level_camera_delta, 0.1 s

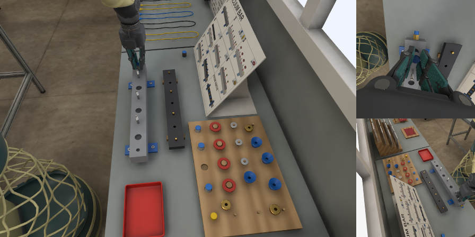R -171 577 717, 0 100 0, 100 0 -9, 15. Camera 668, -2 80 60, 100 3 0

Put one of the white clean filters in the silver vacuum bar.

R499503501500500500485
